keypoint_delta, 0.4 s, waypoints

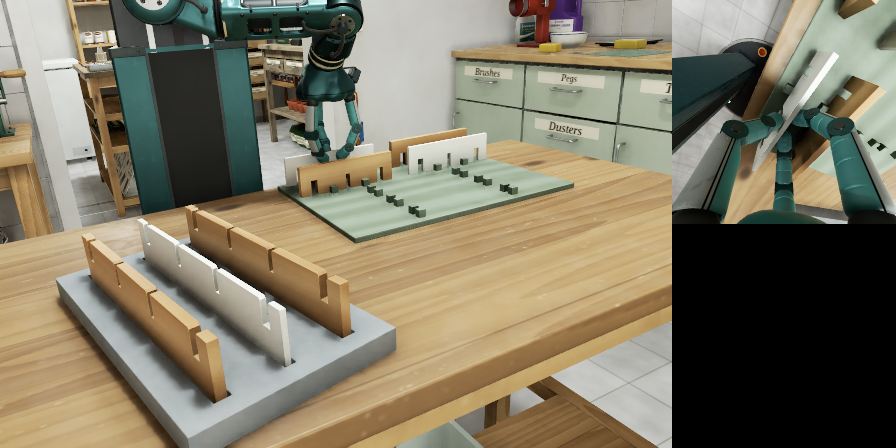R -25 230 953, 0 100 0, 44 0 -90, 14, tips 0 -10 153, 16 9 153, -15 9 153. Base. Camera 289, -2 36 93, 100 6 0

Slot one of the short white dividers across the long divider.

R501448499506501487493501512t500504498i498499499m503498499 B500500500
